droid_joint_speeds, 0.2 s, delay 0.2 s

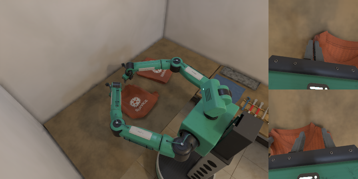R joints 96 7 -101 52 -90 75 46, 803 -30 97, 26 0 -97, 1 -100 0, 45. L joints 85 23 -90 66 75 -76 -135, 788 151 30, 26 0 -97, 1 -100 0, 4. Torso joints 531. Base. Camera 28 641 1242, 45 -44 -78, -73 -69 -3

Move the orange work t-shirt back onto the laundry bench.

[-0.15, -0.03, -0.05, -0.06, -0.07, -0.13, 0.01, 0.62, 0.00, 0.00, 0.00, 0.00, 0.00, 0.00, 0.00, 1.00, 0.000, 0.000, 0.000, 0.00]
